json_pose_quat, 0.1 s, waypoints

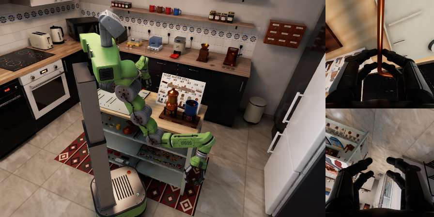R 299 -593 121, -47 -29 -83, 81 -52 -27, 31, tips 18 -24 147, 18 23 146, -18 24 147, -18 -24 146. L 443 434 161, 10 -7 -99, -34 94 -10, 6, tips 19 11 145, 18 -11 145, -18 -11 145, -18 11 145. Base. Camera -207 -1132 1109, 39 72 -58, 90 -44 6
{"right": {"position": [0.299, -0.593, 0.121], "rotation": [0.006, 0.824, 0.488, -0.288], "gripper": 0.031, "thumb": [0.018, -0.024, 0.147], "index": [0.018, 0.023, 0.146], "middle": [-0.018, 0.024, 0.147], "ring": [-0.018, -0.024, 0.146]}, "left": {"position": [0.443, 0.434, 0.161], "rotation": [0.042, -0.175, 0.983, -0.042], "gripper": 0.006, "thumb": [0.019, 0.011, 0.145], "index": [0.018, -0.011, 0.145], "middle": [-0.018, -0.011, 0.145], "ring": [-0.018, 0.011, 0.145]}, "base": [0.000, 0.000, 0.000]}

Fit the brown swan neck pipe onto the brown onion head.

{"right": {"position": [0.371, -0.500, 0.154], "rotation": [0.154, 0.562, 0.669, -0.461], "gripper": 0.030, "thumb": [0.018, -0.022, 0.146]}, "left": {"position": [0.468, 0.339, 0.191], "rotation": [0.057, 0.216, 0.966, -0.127], "gripper": 0.000, "thumb": [0.019, -0.004, 0.138], "index": [0.018, 0.011, 0.134], "middle": [-0.018, 0.011, 0.134], "ring": [-0.018, -0.011, 0.134]}}
